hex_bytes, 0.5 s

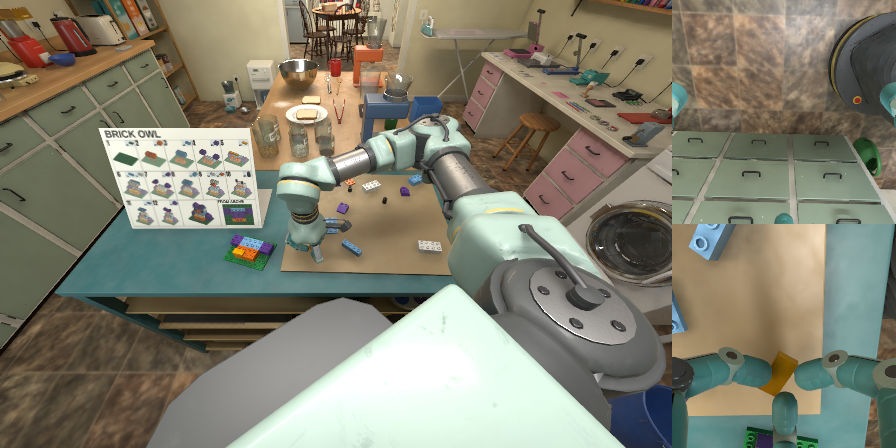R -63 514 336, 2 100 3, -57 4 -82, 18, tips 0 -18 133, 14 9 132, -14 9 132. L -539 340 -20, 0 100 0, 85 0 53, 142, tips 0 82 147, 71 -41 147, -71 -41 147. Base. Head -32 50. Camera 1435, 0 77 64, 100 0 0

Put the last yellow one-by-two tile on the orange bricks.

41BA717EA8487F2617E098008008008008008008008008007FF7FB802800800800000800800800800800800800800800800800800800800
